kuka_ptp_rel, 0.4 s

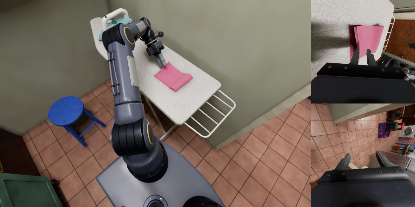R joints 17 4 -2 131 -164 1 47, 443 -316 1009, 68 0 -73, 73 0 68, 80. L joints 51 53 15 48 8 96 -40, 472 471 937, 0 -72 -70, -1 -70 72, 22. Torso joints 538. Camera 18 50 1536, 35 37 -86, 73 -69 0

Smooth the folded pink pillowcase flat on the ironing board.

L: PTP_REL {A1 -3.69, A2 -3.58, A3 -3.01, A4 -6.86, A5 -5.32, A6 2.58, A7 1.79}
L: GRIP(61.9)
